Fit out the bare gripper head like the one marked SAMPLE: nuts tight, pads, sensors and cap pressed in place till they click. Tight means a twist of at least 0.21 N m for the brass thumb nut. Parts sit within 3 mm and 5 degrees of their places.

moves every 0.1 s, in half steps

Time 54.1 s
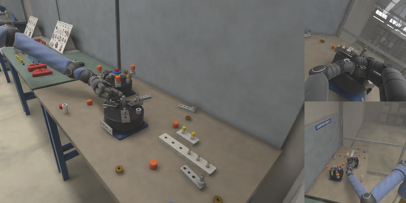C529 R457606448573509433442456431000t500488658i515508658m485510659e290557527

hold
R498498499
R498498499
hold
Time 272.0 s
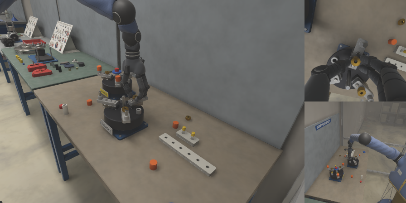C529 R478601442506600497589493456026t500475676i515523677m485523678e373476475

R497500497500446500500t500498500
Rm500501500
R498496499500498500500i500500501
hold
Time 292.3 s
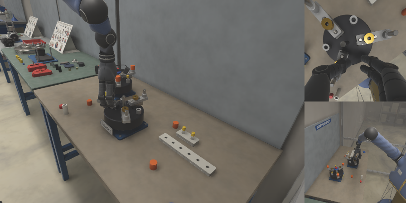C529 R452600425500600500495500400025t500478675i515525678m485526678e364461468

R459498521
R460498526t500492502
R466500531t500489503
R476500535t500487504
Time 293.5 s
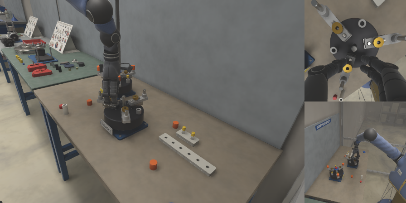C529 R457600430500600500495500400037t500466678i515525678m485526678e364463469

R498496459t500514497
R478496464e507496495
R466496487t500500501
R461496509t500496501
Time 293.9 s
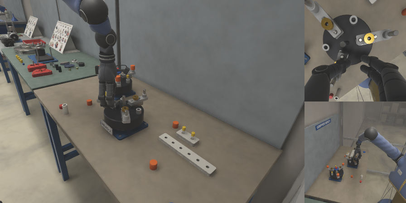C529 R452600425500600500495500400025t500478675i515525678m485526678e364461468

R459498521
R460498526t500493502
R466500531t500489503
R476500535t500487504
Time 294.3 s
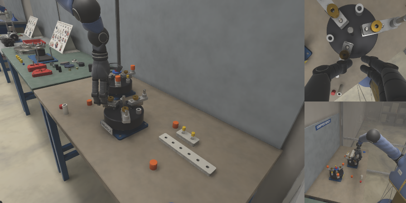C529 R445600430501600500495500400024t500479675i515525678m485526678e355462470

R496498536t500486503
R511498533t500493501e507502501
R510498519t500501500
Rt500504499
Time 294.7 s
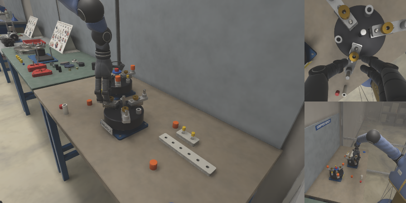C529 R447600436500600499495499400035t500468677i515525678m485526678e354463471

hold
hold
R513496490t500501500
R531498482t500501500
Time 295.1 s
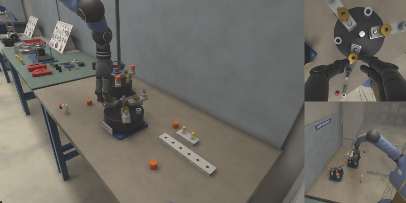C529 R449600435500600500495500400032t500471677i515525678m485526678e355463471

R539498475
R540498471t500505499
R531498466t500510498
R518498463t500513498
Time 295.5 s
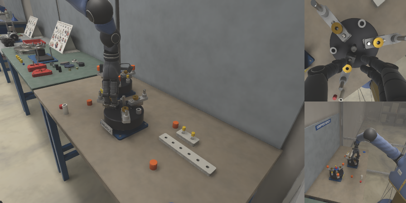C529 R456600431500600500495500400038t500465678i515525678m485526678e364463469

R497496461t500513497e522498492
R477496465t500510498
R466498484t500504499
R461498509t500498500
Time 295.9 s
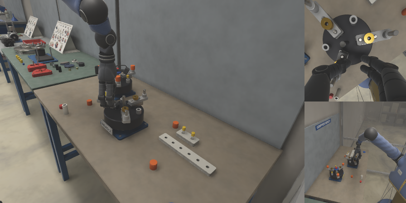C529 R452600425500600500495500400025t500478675i515525678m485526678e364462468

R461498522t500495501
R460498526
R464498530t500489504
R474498533t500486504e475502505
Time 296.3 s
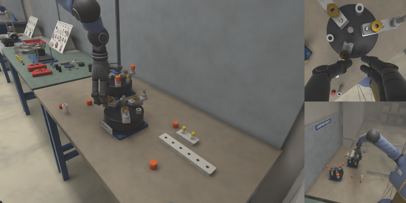C529 R445600430501600500495500400025t500478675i515525678m485526678e355463471

R496498536t500486504
R515498531t500495501
R528498510t500502499
R533498489
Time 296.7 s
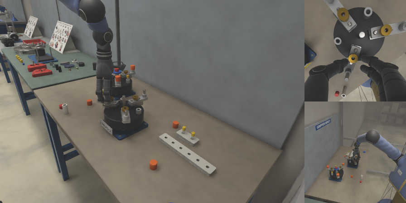C529 R449600435500600499495499400034t500469677i515525678m485526678e355463471

R536496476t500504499
R537496471
R531496466t500510498e547498487
R518498463t500513498
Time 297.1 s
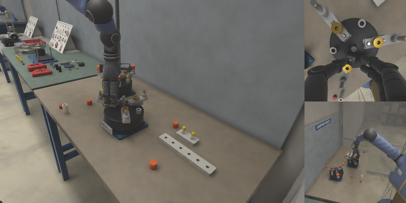C529 R457600430500600500495500400037t500466678i515525678m485526678e364463469

R497496461t500514497
R477496465
R466498484t500506498
R462498507t500498500
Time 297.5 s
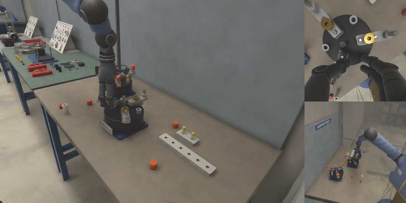C529 R452600425500600500495500400025t500478675i515525678m485526678e364462469

R459498521t500496501
R458498528t500493502
R464498530t500489504e466502506
R476498535t500486504
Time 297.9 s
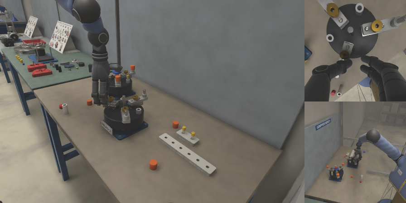C529 R445600430501600500495500400025t500478675i515525678m485526678e355463471

R496498536t500487504
R514498530t500495501
R526498509t500502500
R535496490t500504499
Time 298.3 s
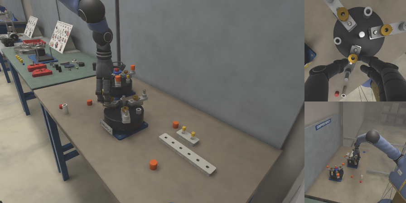C529 R448600435500600499495499400034t500469677i515525678m485526678e355464471

R536496476
R537496471t500505498e552498488
R531496466t500510498
R519496461t500514497
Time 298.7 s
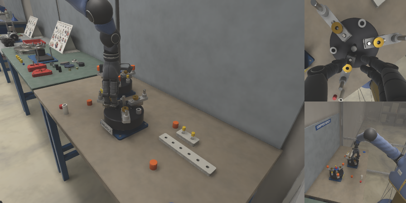C529 R456600431500600500495500400039t500464678i515525678m485526678e364463469

R497496461t500515497
R479496466t500511497
R466498484t500507498
R462498507t500498501
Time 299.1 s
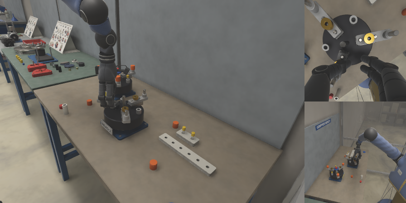C529 R452600425500600500495500400024t500479675i515525678m485526678e364463469

R459498521t500495502
R460498526t500493502e464502509
R464498530t500489503
R474498533t500486504
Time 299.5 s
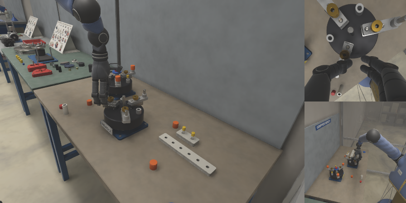C529 R445600430501600500495500400025t500478675i515525678m485526678e355463471

R496498536t500486504
R515498531500496500500t500494501
R528498516502480501500t500501499
R533498501500462500500t500504499
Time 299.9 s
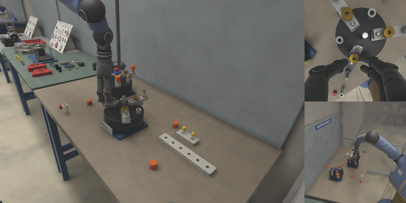C529 R449601436500600499505499400033t500470677i515525678m485526678e355464472

R519502503494454498500e510522513
R502504513490456497500t500503500
R493500512491472498500
hold
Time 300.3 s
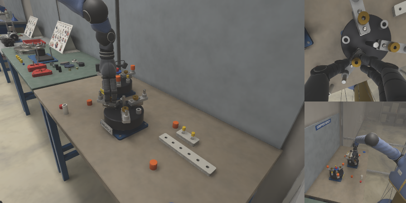C529 R450601438502600494530494405030t500473677i515525678m485526678e353469475

hold
hold
R498498499
hold
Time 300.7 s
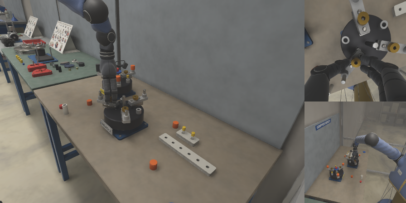C529 R451602438502600494530494405030t500473677i515525678m485526678e353469475

Rt500505500i500496501m500496501
hold
Rt500505500i500495500m500496500
Rt500505500i500494500m500494500
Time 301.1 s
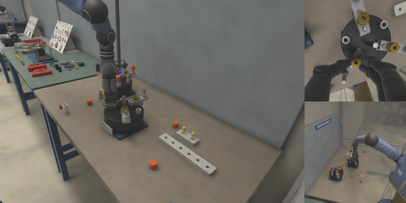C529 R451601438502600494530494405022t500477677i515522679m485522678e353469475

Rt500501500i500493500m500494500
Ri500498500
Ri500499499m500494500
Rt500503499i500496498m500499499
Rt500513495i500488496m500492497
Rt500523490i500480493m500485493
Rt500529486i500475490m500479491
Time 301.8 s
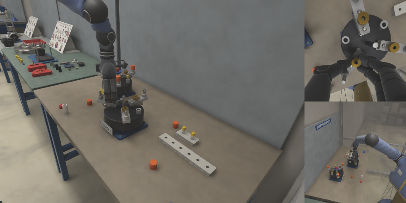C529 R451601438502600494530493405017t500479677i515521679m485515678e353469475

Ri500474490
R498496499500518500500m500482492
R500496500500548500500
R501496498500572500500e526484485
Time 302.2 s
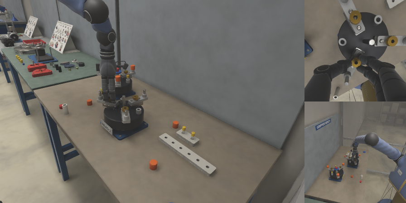C529 R451602438501600493507493400015t500480676i515519678m485515677e353469475

R501496498500580500500
R501496496500582500500
R501496496500584500500e531478479
R500496497500566500500i500479491m500481491
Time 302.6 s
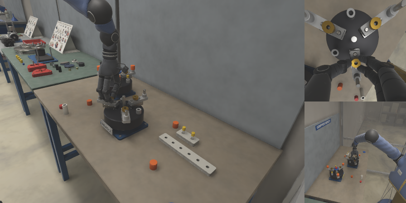C529 R452602438497600494450493414015t500480676i515518678m485516678e358464471

R498496496501532498500
R495496496501510498500
R494496498500502500500m500478491
hold
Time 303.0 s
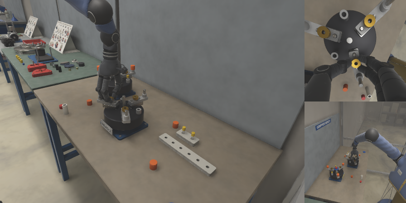C529 R452602438497600495443494418015t500480676i515517678m485517678e359462469

hold
R494494498t500514495i500490497m500488496
R494494498500496500500t500501500i500499500m500499500
R494494498500474500500t500499500i500501500m500501500
R494494498500446500500t500498500i500503500m500503500
